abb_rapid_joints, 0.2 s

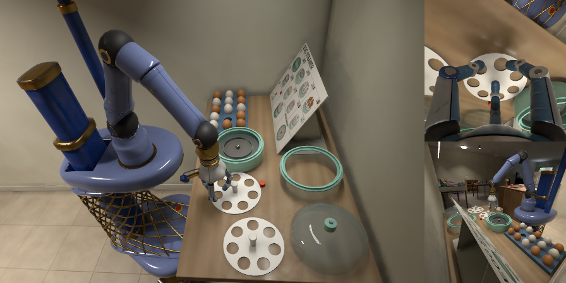R joints 27 20 2 118 -1 42 -115, 413 -167 51, 0 0 -100, 0 100 0, 44, tips 0 -30 146, 26 15 146, -26 15 146. Torso joints 455. Base. Camera 582 -702 780, -20 71 -67, 98 15 -13
MoveAbsJ [26.7,19.8,1.6,118.4,-0.8,41.8,-114.6], vmax, fine, tool0;
g_MoveTo 44.2;
Set_thumb [0.0,-30.3,146.3];
Set_index [26.1,14.9,146.2];
Set_middle [-25.8,15.2,146.3];
Set_torso [455.0];
Set_base [0.0,0.0,0.0];

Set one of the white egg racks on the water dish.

MoveAbsJ [26.9,18.1,1.7,117.5,-0.7,44.5,-114.8], vmax, fine, tool0;
g_MoveTo 44.7;
Set_thumb [0.0,-30.1,146.1];
Set_index [25.5,14.8,146.1];
Set_middle [-26.0,15.1,146.4];
